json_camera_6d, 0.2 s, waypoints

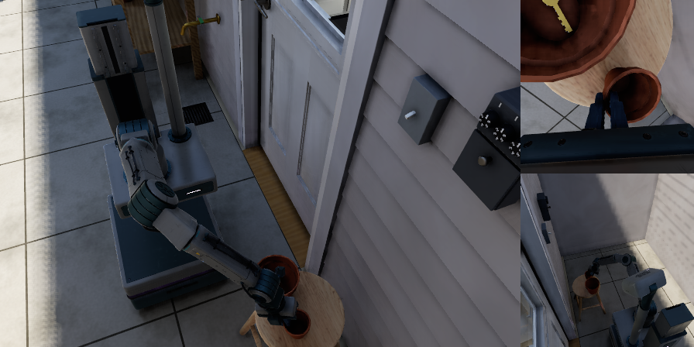R 74 439 1200, 29 67 69, 94 -5 -34, 7. Camera 1735, 1 -65 -76
{"arm": {"position": [0.074, 0.439, 1.200], "rotation": [0.198, -0.743, 0.640, 0.938, -0.047, -0.344], "gripper": 0.007}}

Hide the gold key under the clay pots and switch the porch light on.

{"arm": {"position": [0.072, 0.401, 1.162], "rotation": [0.198, -0.742, 0.640, 0.940, -0.041, -0.338], "gripper": 0.000}}
